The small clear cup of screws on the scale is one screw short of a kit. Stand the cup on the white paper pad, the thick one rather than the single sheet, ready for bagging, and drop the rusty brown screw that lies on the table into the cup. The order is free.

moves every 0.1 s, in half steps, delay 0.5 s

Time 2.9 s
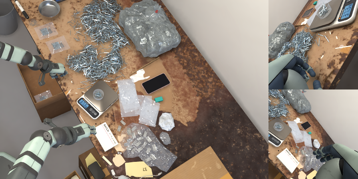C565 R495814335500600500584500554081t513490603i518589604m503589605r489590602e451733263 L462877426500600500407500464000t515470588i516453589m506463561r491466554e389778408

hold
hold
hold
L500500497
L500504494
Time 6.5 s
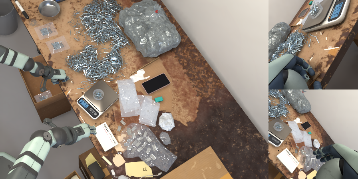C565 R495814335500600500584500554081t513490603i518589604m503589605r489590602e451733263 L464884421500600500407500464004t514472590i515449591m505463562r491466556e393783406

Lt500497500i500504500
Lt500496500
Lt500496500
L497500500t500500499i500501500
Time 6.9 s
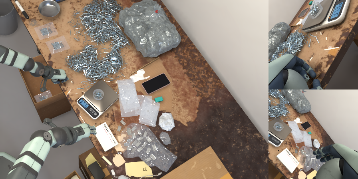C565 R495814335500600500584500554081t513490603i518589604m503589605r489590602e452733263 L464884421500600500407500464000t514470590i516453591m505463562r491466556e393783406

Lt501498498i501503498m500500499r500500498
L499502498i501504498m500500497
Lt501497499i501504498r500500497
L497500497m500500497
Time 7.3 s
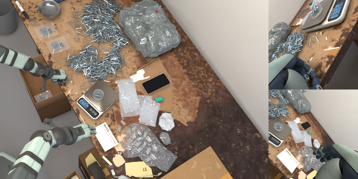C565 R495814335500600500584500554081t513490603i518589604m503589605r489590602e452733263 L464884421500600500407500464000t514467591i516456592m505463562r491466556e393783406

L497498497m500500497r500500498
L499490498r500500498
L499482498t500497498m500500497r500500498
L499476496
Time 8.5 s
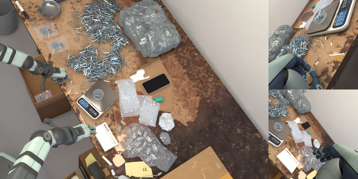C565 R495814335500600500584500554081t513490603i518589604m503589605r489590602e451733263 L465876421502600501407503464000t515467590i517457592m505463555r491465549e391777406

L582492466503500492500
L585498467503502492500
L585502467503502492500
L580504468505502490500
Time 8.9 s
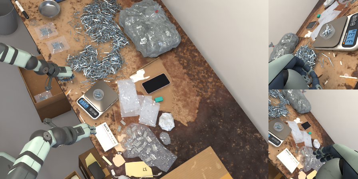C565 R495814335500600500584500554081t513490603i518589604m503589605r489590602e451733263 L478866416508600503406509466000t514467590i516457592m505462554r491465548e396774401

L570506471505500490500
L554510474502500490500
L538514480502502490500
L526514488503502492500
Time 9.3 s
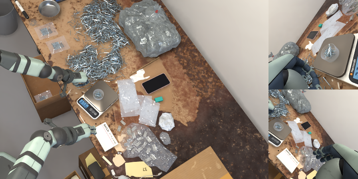C565 R495814335500600500584500554081t513490603i518589604m503589605r489590602e451733263 L497865409514599505407515467000t514467590i516457592m505462554r491464548e408781392

L516510491503500495500
hold
hold
hold
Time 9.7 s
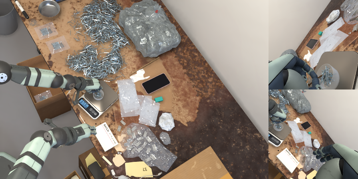C565 R495814334500600500584500554081t513490603i518589604m503589605r489590602e451733263 L511868404521598507408522468000t514467590i516457592m505462554r491464548e415792383

hold
hold
hold
L494498500
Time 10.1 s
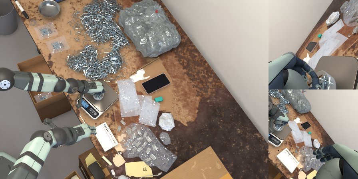C565 R495814334500600500584500554081t513490603i518589604m503589605r489590602e451733263 L513869403522597508408524468000t514467590i516457592m505462554r491464548e417796380

hold
hold
hold
Lt501498499i501502498
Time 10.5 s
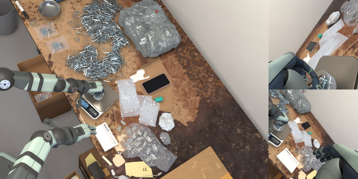C565 R495814334500600500584500554081t513490603i518589604m503589605r489590602e451733263 L513869403522597508408524468000t514467590i516457592m505462554r491464548e417796380

Lt500499500i500501500
Lt500501500i500499500
hold
Lt500502500i500498500
Lt500504500i499495500m500500502r500501502
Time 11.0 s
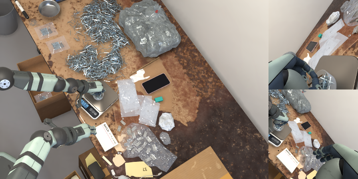C565 R495814334500600500584500554081t513490603i518589604m503589605r489590602e451733263 L513869403522597508408524468000t514467590i516457592m505462554r491464548e416796380

Lt500507500i499492500r500501504
Lt500505500m500502504r500501505
Lt500502500m500500503r500501504
Lm500500505r500501503
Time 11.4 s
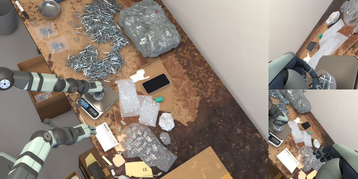C565 R495814334500600500584500554081t513490603i518589604m503589605r489590602e451733263 L513869403522597508408524468000t514468590i516456592m505462554r491464548e416796380

L496498501497498497500m500500505
L496498501492492497500m500501503
L496496501486484493500m500500502r500500501
L494494500481476490500
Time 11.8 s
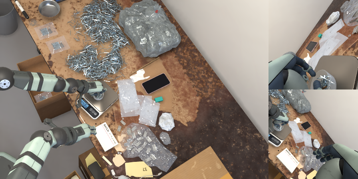C565 R495814334500600500584500554081t513490603i518589604m503589605r489590602e451733263 L513869403522597508408524468006t514474590i515448592m505464558r492466553e416796380

L493492501478472490500
L493490501478472490500
L494490502477472488500
L494490502477472488500
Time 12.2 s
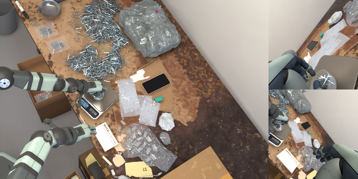C565 R495814334500600500584500554081t513490603i518589604m503589605r489590602e451733263 L513869403526597503412525459005t514473590i515448592m505464562r492467555e416796381

L494492502478472490500
L494492500478472490500
L493492501477470488500
L493494501477472488500
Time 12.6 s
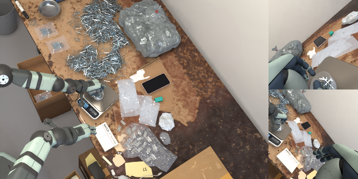C565 R495814334500600500584500554081t513490603i518589604m503589605r489590602e451733263 L512868403533594494424523439005t514473590i515448592m505463562r492467555e415795384

L494496500478474490500
L493496501482478492500
L496498501488484495500e497514503
L497498500495492497500
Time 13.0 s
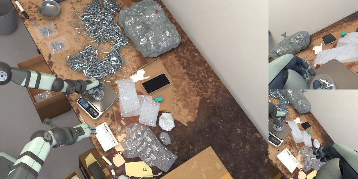C565 R495814334500600500584500554081t513490603i518589604m503589605r489590602e451733263 L512866404544588485444515419005t514473590i515448592m505463562r492467555e413795386

L497498500
hold
hold
hold
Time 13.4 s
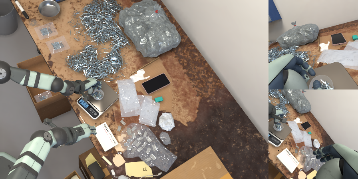C565 R495814334500600500584500554081t513490603i518589604m503589605r489590602e451733263 L512866404551584482457507410005t514473590i515448592m505463562r492467555e412796387

Lt500501502i499498503m500500502
Lt501508509i499489510m499499513
Lt500523514i501476513m499484532
Lt501532511i505469509m499463539
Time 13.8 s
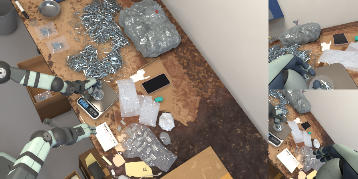C565 R495814334500600500584500554081t513490603i518589604m503589605r489590602e451734262 L512865404552584482457508410005t514473590i515448592m505463562r492467555e412797388

Lt499528504i505476502m501455528
Lt498516500i504490500m501463512
Lt498507499i502496499m501478502
Lt499503499
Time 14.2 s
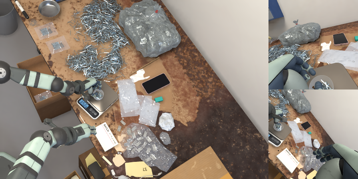C565 R495814334500600500584500554081t513490603i518589604m503589605r489590602e451734262 L512865404552584482457508410031t515487602i515430604m504458586r492467555e412797388

hold
hold
hold
hold
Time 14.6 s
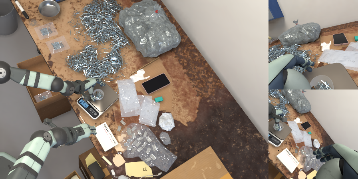C565 R495814334500600500584500554081t513490603i518589604m503589605r489590602e451734262 L512865404552584482457508410081t513509604i519413605m505415606r492467555e412797387

hold
hold
hold
hold
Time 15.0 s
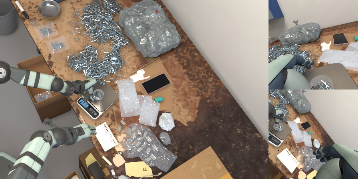C565 R495814334500600500584500554081t513490603i518589604m503589605r489590602e451734262 L512865404552584482457508410081t513511603i520411604m505411606r492467555e412797387

hold
hold
hold
hold
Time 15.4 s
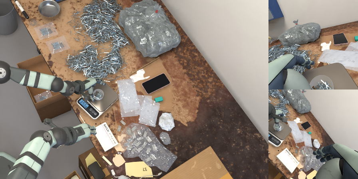C565 R495814334500600500584500554081t513490603i518589604m503589605r489590602e451734262 L512865404552584482457508410081t513511603i520411604m505411606r492467555e412797387

hold
hold
L496506498t500493502i500502501m500502500
L496516498t500490501i500505501m500505499
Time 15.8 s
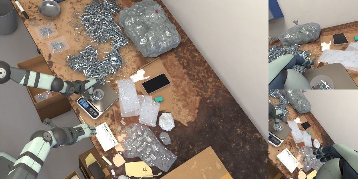C565 R495814334500600500584500554081t513490603i518589604m503589605r489590602e451734262 L512865404552584482457508410081t513511603i520411604m505411606r492467555e412797388

L497522500i500508501m500508499
L497524500i500505500m500504500
L499520498i500504500m500505500
L499514498t500496500i500501500
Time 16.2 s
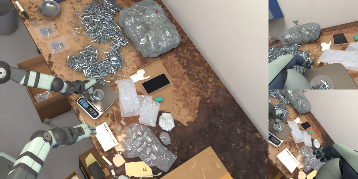C565 R495814334500600500584500554081t513490603i518589604m503589605r489590602e451734262 L512866404552584482457508410081t513510603i520411604m505411606r492467555e412797387

L499506498t499500500i500502500
hold
hold
hold
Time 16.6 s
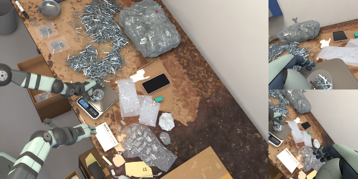C565 R495814335500600500584500554081t513490603i518589604m503589605r489590602e451734262 L512871404552584482457507410070t513501604i520419605m505418605r492467555e413801386

hold
Lt500497500i500501500m500502500
Lt500493500i500505500m500505500
Lm500505500
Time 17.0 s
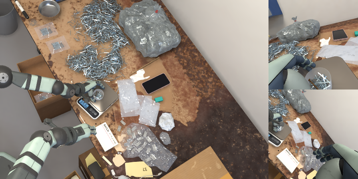C565 R495814334500600500584500554081t513490603i518589604m503589605r489590602e451734262 L512872404552584482457508410067t512500604i520421605m505421605r492467555e413802385

Lt500494500i500505500m500505500
Lt500494500i500505500m500505500
Lt500494500i500505500m500505500
Lt500495500i500505500m500505500
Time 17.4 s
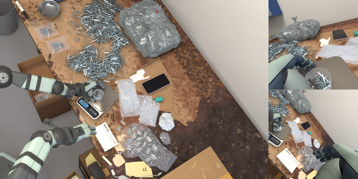C565 R495814334500600500584500554081t513490603i518589604m503589605r489590602e451734262 L512872404552584482457508410063t512498604i520423605m505423605r492467555e413802385

Lt500500501i501500500m500505500
Lt501497500i500501500m500501500
Lt501491500i500503500m500502500r500499498
Lt501486499i499505500m500503500r500500497
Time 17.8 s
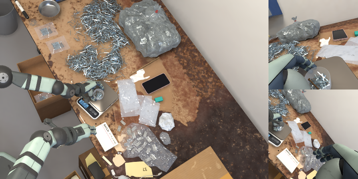C565 R495814334500600500584500554081t513490603i518589604m503589605r489590602e451734262 L512872404552584482457508410050t512491604i520429605m505429605r492467555e413802385

Lm500504499
Li500507500m500506499r500500498
Lr500500498
Lt500489499r500500498
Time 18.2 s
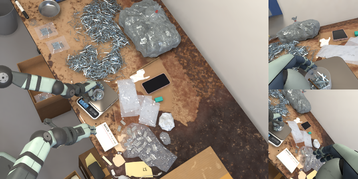C565 R495814334500600500584500554081t513490603i518589604m503589605r489590602e451734262 L512872404552584482457508410049t513491605i520429605m505430605r492466555e413802385

Lr500500498
hold
Lr500499498
hold
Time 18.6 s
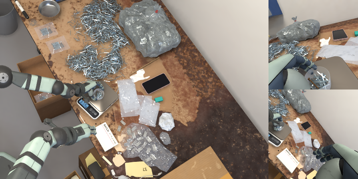C565 R495814334500600500584500554081t513490603i518589604m503589605r489590602e451734262 L512872404552584482457508410047t513489605i520430606m505430605r491466552e413802385

hold
Lr500499498
L497488500500502500500
L497476497500504500500
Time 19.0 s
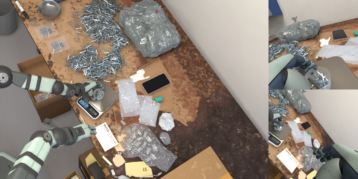C565 R495814334500600500584500554081t513490603i518589604m503589605r489590602e451734262 L512872404552584482457508410047t513489605i520430606m505430605r491466549e413802385

L500468482500506500500
L503466461500508500500
L506476437500508500500
L510486417500506500500
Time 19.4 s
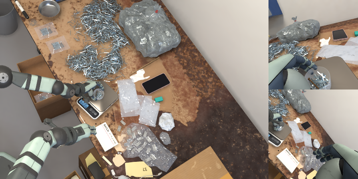C565 R495814335500600500584500554081t513490603i518589604m503589605r489590602e451734262 L512871404552584482456508411047t512489605i520430606m505430605r491465547e413801386

L516494405500506500500
L520496401500508500500
L522498397500508500500
L523500398500506500500
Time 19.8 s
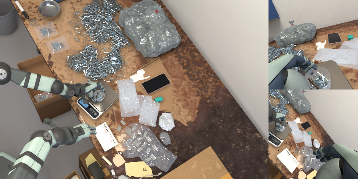C565 R495814335500600500584500554081t513490603i518589604m503589605r489590602e451734262 L513866396551584479452508413047t512489605i520430606m505430605r491465547e414796386

L517510406500506500500
L512520419500508500500
L507526441500508500500
L503532458499508498500
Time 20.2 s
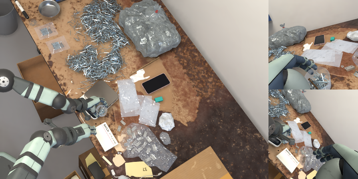C565 R495814334500600500584500554081t513490603i518589604m503589605r489590602e451734262 L518865374549584476447507416047t512489605i520430606m505430605r491465547e419796375

L502528475500506497500
L501518483502504499500
L499508493500502500500
hold
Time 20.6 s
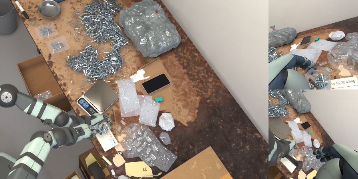C565 R495814334500600500584500554081t513490603i518589604m503589605r489590602e451734262 L522870356547584474442507419047t512489605i520430606m505430605r491465547e423801363

hold
hold
hold
hold
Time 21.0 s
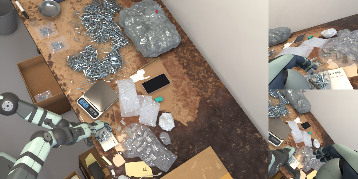C565 R495814334500600500584500554081t513490603i518589604m503589605r489590602e451734263 L523874351547584472440508421047t512489605i520430606m505430605r491465547e423806358

L496498501
hold
hold
hold
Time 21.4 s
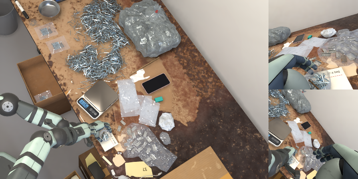C565 R495814334500600500584500554081t513490603i518589604m503589605r489590602e451734262 L523874352547584472440508421047t512489605i520430606m505430605r491465547e423806358

L497498503
L497500505
L498502507
L497504505
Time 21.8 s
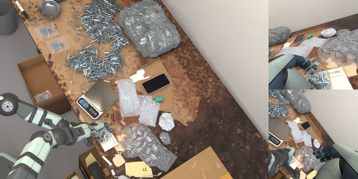C565 R495814334500600500584500554081t513490603i518589604m503589605r489590602e451734262 L523875352547584472440508421047t512489605i520430606m505430605r491465547e423806358

L497504500
L496504498
L497504500
L497506500
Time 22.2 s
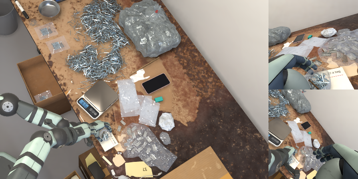C565 R495814334500600500584500554081t513490603i518589604m503589605r489590602e451734262 L523875353547584472440508421047t512489605i520430606m505430605r491465547e423806358

L497506500
L496496501
hold
hold
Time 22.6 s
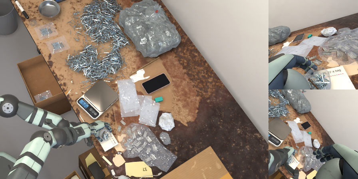C565 R495814334500600500584500554081t513490603i518589604m503589605r489590602e451734262 L523877353547584472440508421047t512489605i520430606m505430605r491465547e423808357

hold
hold
hold
hold
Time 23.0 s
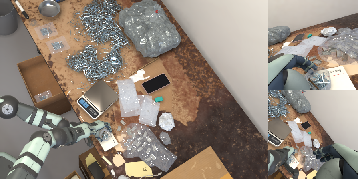C565 R495814334500600500584500554081t513490603i518589604m503589605r489590602e451734263 L523877353547584472440507421047t513490605i521430606m505430605r491465547e423808357

Li498506499r500499500
Lt500495500i499503500m500502500
Lt500501500i501500500m500499500r500501500
Li501499500r500501500
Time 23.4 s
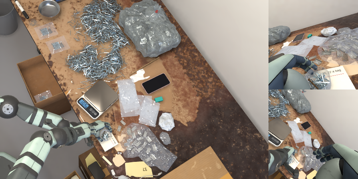C565 R495814334500600500584500554081t513490603i518589604m503589605r489590602e451734262 L523877353547584472440508421047t512490605i521430606m505430605r491465547e423808357

Lm500499500
Lt500501500i500499500m500499500
Li500498500m500498500
Lt500506500i500495500m500495500r500500501
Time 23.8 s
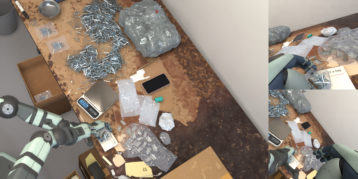C565 R495814334500600500584500554081t513490603i518589604m503589605r489590602e451734262 L523877353547584472440508421049t512491605i521429606m505429605r491464547e423808357

Lt500509500i499492500m500492500r500501504
hold
Li499497500r500501505
Lr500501505
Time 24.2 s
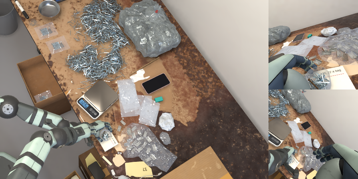C565 R495814334500600500584500554081t513490603i518589604m503589605r489590602e451734262 L523877353547584472440508421052t512492605i521428605m505428605r491465547e423808357

Lr500500504
L496488498
L496470498
L490450506
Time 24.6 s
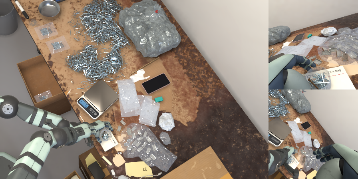C565 R495814334500600500584500554081t513490603i518589604m503589605r489590602e451734262 L523877353547584472440508421067t512500605i520420606m505421605r492466551e423808357

L477432517
L455434531
L433452545
L422466551
